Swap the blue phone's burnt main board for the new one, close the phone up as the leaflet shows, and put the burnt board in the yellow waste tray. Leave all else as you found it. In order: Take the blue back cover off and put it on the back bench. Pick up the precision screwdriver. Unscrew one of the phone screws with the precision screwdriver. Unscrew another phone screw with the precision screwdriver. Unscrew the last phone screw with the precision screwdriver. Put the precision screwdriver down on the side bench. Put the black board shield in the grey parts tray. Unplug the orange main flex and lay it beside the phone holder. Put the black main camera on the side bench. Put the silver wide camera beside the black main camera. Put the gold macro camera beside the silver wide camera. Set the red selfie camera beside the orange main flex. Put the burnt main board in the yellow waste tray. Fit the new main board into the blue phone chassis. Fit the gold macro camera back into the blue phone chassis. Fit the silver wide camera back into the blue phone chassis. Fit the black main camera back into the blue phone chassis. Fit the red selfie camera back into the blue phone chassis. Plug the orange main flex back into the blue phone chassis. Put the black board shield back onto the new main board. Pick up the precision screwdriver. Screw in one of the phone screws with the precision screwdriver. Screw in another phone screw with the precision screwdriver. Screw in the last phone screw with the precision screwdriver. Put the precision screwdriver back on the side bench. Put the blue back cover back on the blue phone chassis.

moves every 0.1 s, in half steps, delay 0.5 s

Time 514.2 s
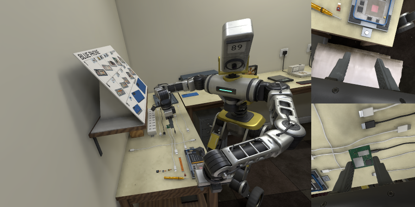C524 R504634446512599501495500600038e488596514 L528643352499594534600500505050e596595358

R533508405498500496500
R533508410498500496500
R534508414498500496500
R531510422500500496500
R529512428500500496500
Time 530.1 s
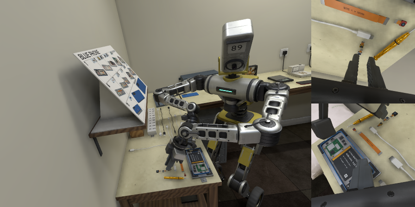C524 R518640406471567432408500540000e489597500 L487646384448585495509500400015e585597366

hold
L500504500
L502506499500498500500
L502510499
L502510499500498500500
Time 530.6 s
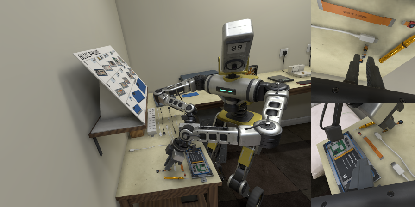C524 R517640406473562426406500534000e489598503 L486647385446584498504500400015e585598366

L502510499
L504508498501498502500
L504506498
L502504499500498500500
L498504501
L498502501
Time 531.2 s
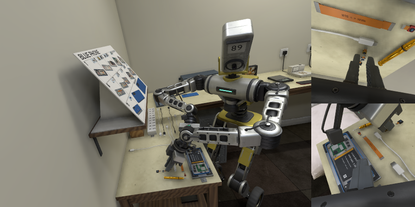C524 R517640406473562426406500534000e489598503 L487649385446584497506500400015e585600366

hold
hold
L500500500500500500503
L500498500
L500498500500500500492
